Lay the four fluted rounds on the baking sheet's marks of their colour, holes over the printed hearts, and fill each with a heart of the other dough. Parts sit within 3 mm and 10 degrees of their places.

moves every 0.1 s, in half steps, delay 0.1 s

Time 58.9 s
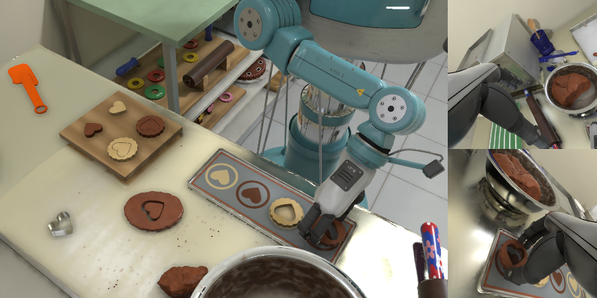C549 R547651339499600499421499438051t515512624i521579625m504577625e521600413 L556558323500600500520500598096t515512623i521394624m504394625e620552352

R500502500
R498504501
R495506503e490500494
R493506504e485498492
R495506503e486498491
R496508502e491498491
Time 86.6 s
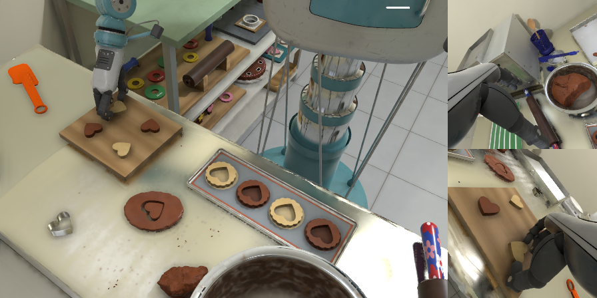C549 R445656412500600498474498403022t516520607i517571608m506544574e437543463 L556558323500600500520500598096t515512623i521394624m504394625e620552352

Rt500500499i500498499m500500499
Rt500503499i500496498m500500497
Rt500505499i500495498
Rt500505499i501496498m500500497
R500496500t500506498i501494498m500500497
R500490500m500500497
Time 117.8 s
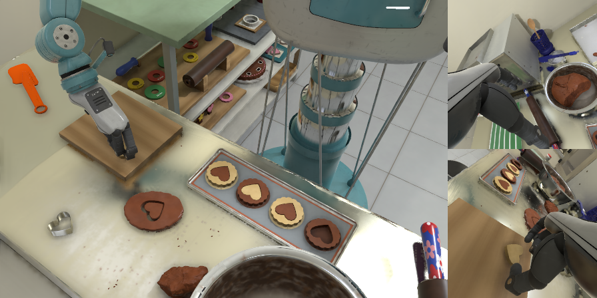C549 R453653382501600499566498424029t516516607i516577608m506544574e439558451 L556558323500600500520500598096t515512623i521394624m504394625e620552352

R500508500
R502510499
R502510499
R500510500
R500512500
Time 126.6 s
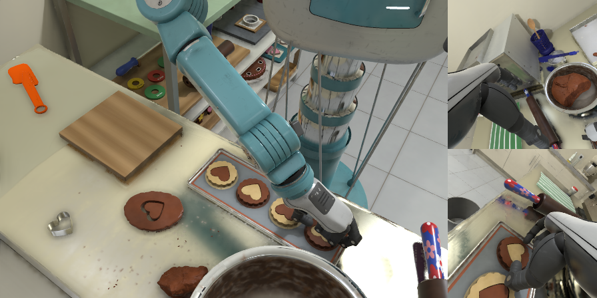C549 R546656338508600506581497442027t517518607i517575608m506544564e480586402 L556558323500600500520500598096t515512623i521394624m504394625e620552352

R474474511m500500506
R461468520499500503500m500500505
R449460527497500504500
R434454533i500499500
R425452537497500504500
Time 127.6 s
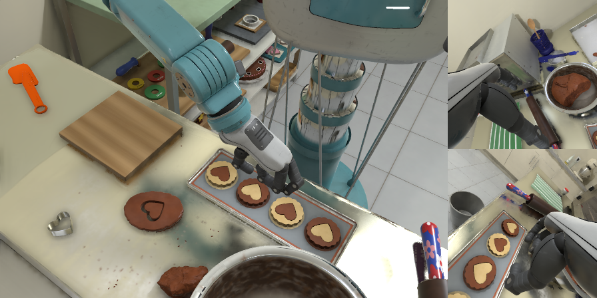C549 R519637352503600501582498442029t517516607i516577607m506543574e454573418 L556558323500600500520500598096t515512623i521394624m504394625e620552352

R472494515
R481498508
R491500505500500500500
R496500502
hold
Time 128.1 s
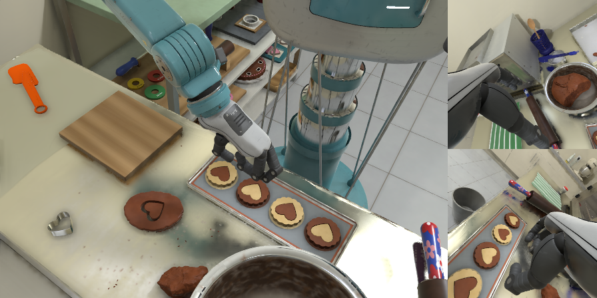C549 R512635356500600500582500442029t517516607i516577607m506543575e449570423 L556558323500600500520500598096t515512623i521394624m504394625e620552352

hold
R500500500
hold
hold
hold
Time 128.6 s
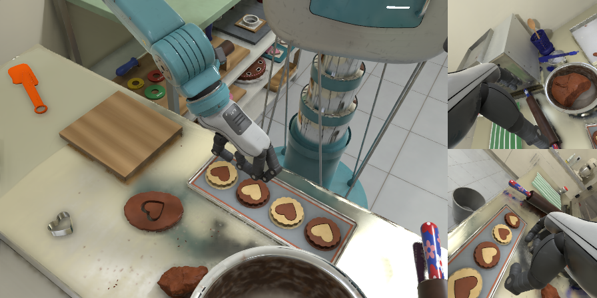C549 R511635356500600500582500442029t517516607i516577607m506543575e449570423 L556558323500600500520500598096t515512623i521394624m504394625e620552352

hold
hold
hold
hold
hold
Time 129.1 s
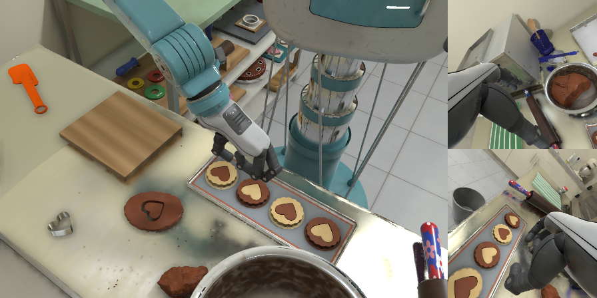C549 R511635356500600500582500442029t517516607i516577607m506543575e449570423 L556558323500600500520500598096t515512623i521394624m504394625e620552352

done
